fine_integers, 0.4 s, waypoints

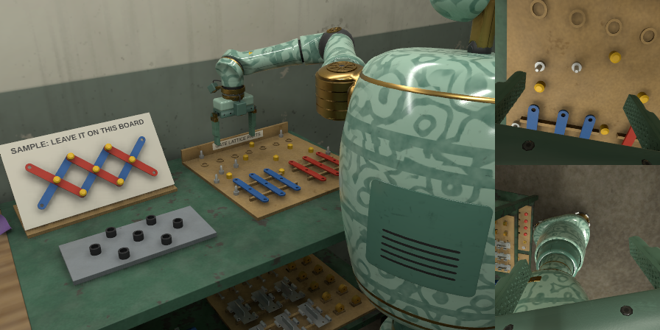R 344 -201 331, 0 0 -100, 0 -100 0, 110. L 240 647 112, 0 0 -100, 93 -38 0, 110. Base. Camera -804 -140 628, 74 53 -42, 57 -82 -3
34435,-20112,33129,31413,6,-30,11000,24001,64726,11156,-26035,-17539,-46,11000,0,0,0

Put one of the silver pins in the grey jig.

34388,-20107,33174,31415,4,-16,11000,24017,64747,10045,-26022,-17543,-32,7000,2,-3,0
